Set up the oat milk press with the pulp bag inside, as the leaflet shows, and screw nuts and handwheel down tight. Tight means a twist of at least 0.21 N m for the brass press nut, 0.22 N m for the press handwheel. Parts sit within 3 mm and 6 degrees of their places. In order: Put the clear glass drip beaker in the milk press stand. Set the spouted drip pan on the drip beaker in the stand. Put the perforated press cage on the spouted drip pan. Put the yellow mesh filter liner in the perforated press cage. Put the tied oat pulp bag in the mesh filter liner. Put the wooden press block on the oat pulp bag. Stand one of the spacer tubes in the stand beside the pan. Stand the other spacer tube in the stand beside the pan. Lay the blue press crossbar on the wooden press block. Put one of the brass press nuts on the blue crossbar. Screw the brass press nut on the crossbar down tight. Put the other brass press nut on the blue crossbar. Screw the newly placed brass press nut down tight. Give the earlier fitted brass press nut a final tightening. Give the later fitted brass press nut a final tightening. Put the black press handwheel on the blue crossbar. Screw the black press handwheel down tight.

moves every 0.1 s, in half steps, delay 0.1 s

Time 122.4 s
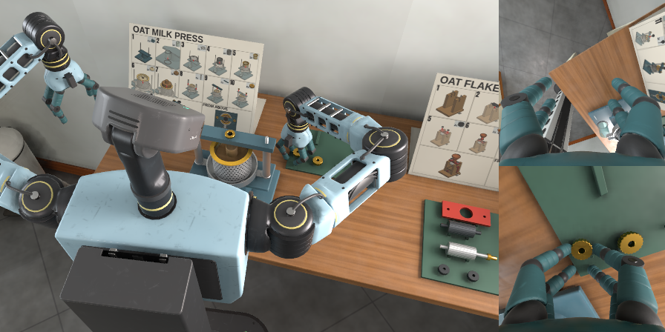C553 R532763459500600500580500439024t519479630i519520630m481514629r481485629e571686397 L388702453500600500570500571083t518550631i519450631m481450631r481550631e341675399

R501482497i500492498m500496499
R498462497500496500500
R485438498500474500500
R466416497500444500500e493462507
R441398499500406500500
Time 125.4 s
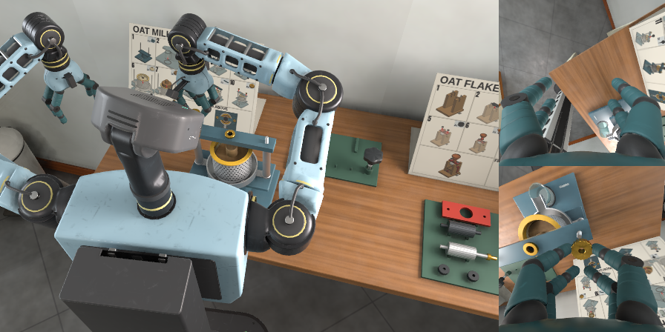C553 R467701447500600500415500553024t519480631i519520631m481511628r481489629e535663416 L388702453500600500570500571083t518550631i519450631m481450631r481550631e341675399

R498502485
R498502485e499494498
R499504487
R499506487
R501510490
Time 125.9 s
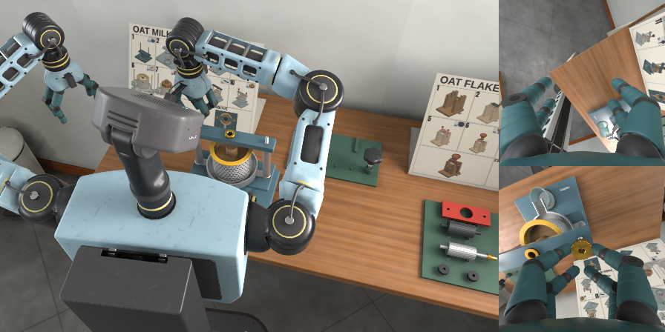C553 R466702445500600500415500553024t519480631i519520631m481511628r481489629e535663416 L388702453500600500570500571083t518550631i519450631m481450631r481550631e341675399

R500512493
R501514497
R501512497
R501512497
R501512497502500499500
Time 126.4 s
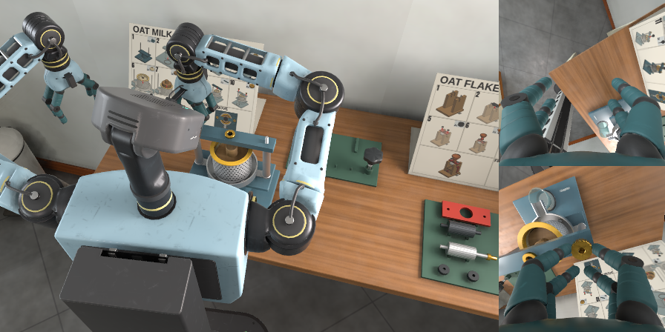C553 R466705445500600500415500553024t519480631i519520631m481511628r481489629e536664416 L388702453500600500570500571083t518550631i519450631m481450631r481550631e341675399

R501512497
R501510497
R502508496
hold
hold
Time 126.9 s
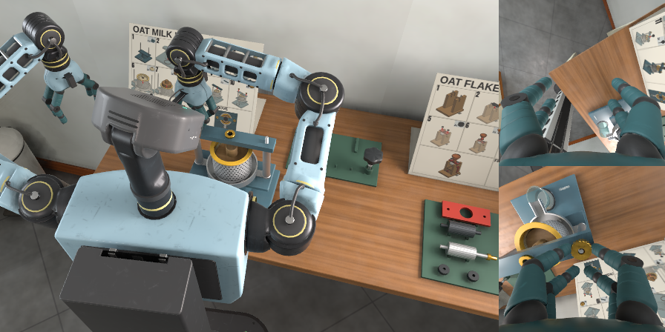C553 R466707445500600501415500553024t519480631i519519631m481511628r481489629e536665416 L388702453500600500570500571083t518550631i519450631m481450631r481550631e341675399

R501500497
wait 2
R507498493500548500500t500511496i500485495m500493497r500507497
R511498487500598500500t500517493i500476490m500484492r500516492
R514498480500638500500t500520491i500472487m500482490r500519489
R512498477500652500500t500520492i500471487m500485492r500516491e515474486
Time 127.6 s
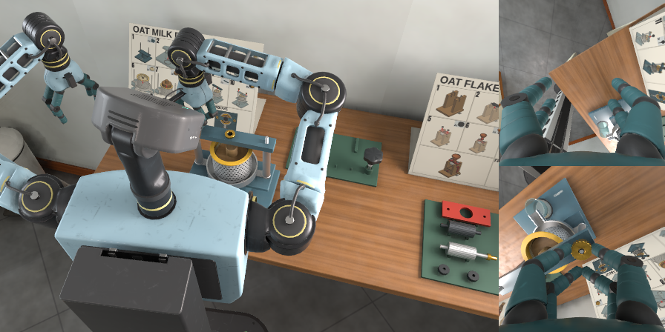C553 R467707443500600500444500583022t519481630i519519631m481505626r481494627e537663416 L388702453500600500570500571083t518550631i519450631m481450631r481550631e341675399

R506498475500656500500e512470486
R501498474500656500500i500471486e508468486
R496498474500656500500e502470487
R491498477501656502500e499470487
R488498480499656503500e490468487
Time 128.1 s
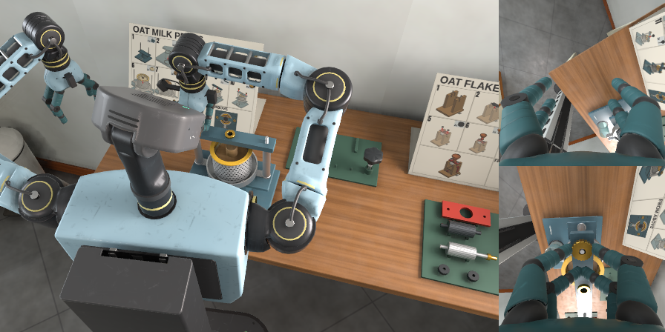C553 R467707439501600500549499587021t519481630i519519631m481505626r481494627e539657413 L388702453500600500570500571083t518550631i519450631m481450631r481550631e341675399

R482498483499656503500e486466488
R480498486498656501500e478464487
R479498492500656500500
R477498497500656500500
R478498502500656500500
